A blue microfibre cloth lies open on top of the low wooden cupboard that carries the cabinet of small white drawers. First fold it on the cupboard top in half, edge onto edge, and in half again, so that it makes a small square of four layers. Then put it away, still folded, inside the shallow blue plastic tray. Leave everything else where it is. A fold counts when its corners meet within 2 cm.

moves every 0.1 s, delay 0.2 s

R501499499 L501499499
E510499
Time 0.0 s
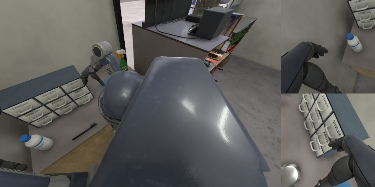C551 R428600351501600500400501509096t515488623i521606624m504606625r487607622l472604602e485614329 L402580251500600500600500491096t515512623i521394624m504394625r487393622l472396602e462596237 E414550

E535498
E569496
E599495
E615494
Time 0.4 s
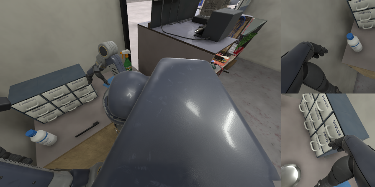C550 R439600357501600500401501517096t515488623i521606624m504606625r487607622l472604602e493614330 L404580259500600500599500483096t515512623i521394624m504394625r487393622l472396602e463596240 E419550

E613494
E593495
E560497
L500500498
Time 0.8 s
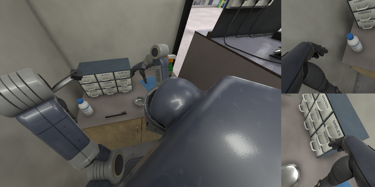C549 R505600369501600500420501560096t515488623i521606624m504606625r487607622l472604602e541614320 L429580298500600500580500440096t515512623i521394624m504394625r487393622l472396602e472596254 E446548

hold
hold
hold
hold
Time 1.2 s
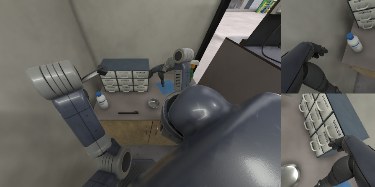C549 R526601366500600499430501572096t515488623i521606624m504606625r487607622l472604602e554615313 L440581307500600500570500428096t515512623i521394624m504394625r487393622l472396602e477597258 E455548

hold
R505501499500508500500t500503501i500497501m500497500r500497500l500498501e508501494
R510502499500516500500t500511501i500489501m500488500r500488500l500491504e515501488
R512502498500518500500t500512501i500489501m500488500r500488500e517500486
R511502498501518500500t500512500i500488500m500488500r500489500e516500486
R511503499501519500500t500511500i500489500m500488500r500488500l501493503e509502489
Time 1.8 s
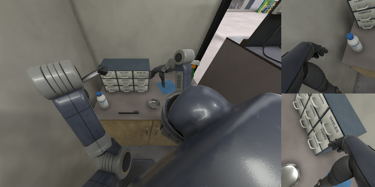C549 R528601366501600499439501580095t515492624i521601626m504602625r488602622l472601604e558615310 L440581307500600500570500428096t515512623i521394624m504394625r487393622l472396602e477597258 E455548

R511503500500519500500t500512500i500489500m500488500r500488500l501486503
R511503500500518500500t500513500i500489500m500488500r500488500
R511503499500518500500t500511500i500489500m500489500r500489500
R512502499500518500500t500509500i500496500m500498500r500495500l500496500
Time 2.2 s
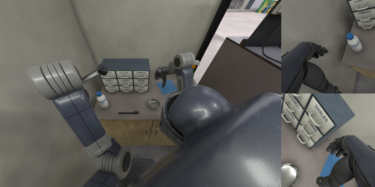C549 R533603367500600500465500594063t515507624i521585626m504586625r488586622l473590608e561615305 L440581307500600500570500428096t515512623i521394624m504394625r487393622l472396602e477597258 E455548

R512502499500518500500t500499500i500497500m500497500r500498500l500497500
R511503499500518500500t500502500i500496500m500498500r500499500l500496500
R511503499500518500500t501516497i500488498m500493499r500498500
R511503499500519500500t500502500i500499500m500498500
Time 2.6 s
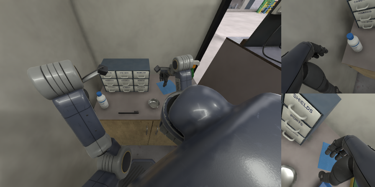C549 R539604367500600500492500600045t515518625i521577626m504578625r488577622l473580609e560617303 L440581307500600500570500428096t515512623i521394624m504394625r487393622l472396602e477597258 E455548

R511503499500519500500e500501498
R511503499500518499500
R512502499500518499500
R511502499500518500500
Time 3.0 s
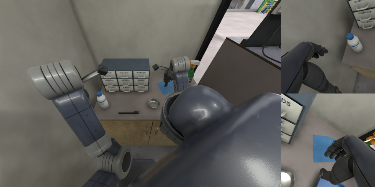C549 R543606367499600500521500598036t515522624i521573625m504574625r488575622l473578609e559618303 L440581307500600500570500428096t515512623i521394624m504394625r487393622l472396602e477597258 E455548

R511502500500518500500e503498502
R510502500500518500500e525487499
R511502500500518500500e546472497
R512503499500518500500e550463497
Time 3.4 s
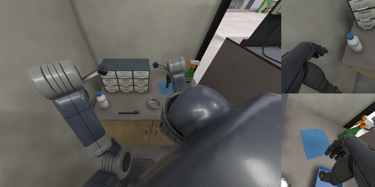C549 R549608367499600500550500587041t515519624i521575626m504574625r488575622l473578609e563616303 L440581307500600500570500428096t515512623i521394624m504394625r487393622l472396602e477597258 E455548

R511504498500518500500e541462499
R507502498500511500500e523476500
Re507492500
hold
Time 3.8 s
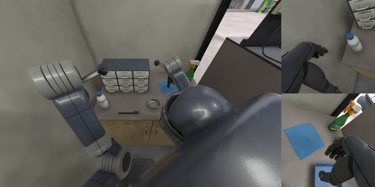C549 R553609368500600500569500572041t515519624i521575626m504574625r488575622l473578609e578604302 L440581307500600500570500428096t515512623i521394624m504394625r487393622l472396602e477597258 E455548

hold
hold
hold
R500498498
R500498497e503497500
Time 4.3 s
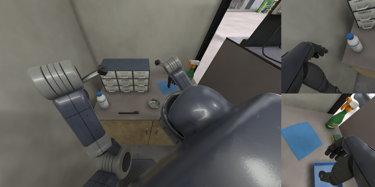C549 R554609368500600500571500570041t515519624i521575626m504574625r488575622l473578609e580602302 L440581307500600500570500428096t515512623i521394624m504394625r487393622l472396602e477597258 E455548

hold
hold
hold
R504505516500506500500t500503500i500497500m500499500r500496500l500496500
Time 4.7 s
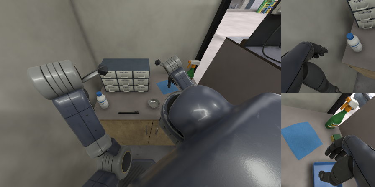C549 R554609367500600500571500570041t515519624i521575626m504574625r488575622l473578609e580601302 L440581307500600500570500428096t515512623i521394624m504394625r487393622l472396602e477597258 E455548

R508511534500512500500t501514497i500492498m500496499
R509515540499514500500t500504500i500497500m500499500
R508517539499513500500t501514497i500492499m500495499e489491524
R507518536500513499500t500495501i500502500m500499500
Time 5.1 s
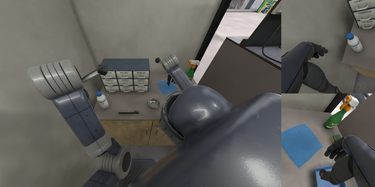C549 R556612377500600499579500561030t515526623i521570625m504572625r488572622l473574609e578600306 L440581307500600500570500428096t515512623i521394624m504394625r487393622l472396602e477597258 E455548

R507519534501513499500i500502500
R505523531500512499500
R503525528500511499500
R502527524500510499500
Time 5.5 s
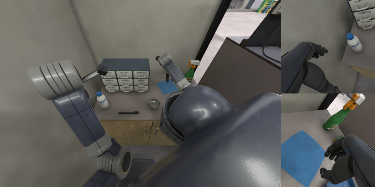C549 R560621393500600498589501545031t515525624i521570625m504571625r488571622l473574609e573597316 L440581307500600500570500428096t515512623i521394624m504394625r487393622l472396602e477597258 E455548

R502526519500509499500
R501516510e491497508
hold
hold
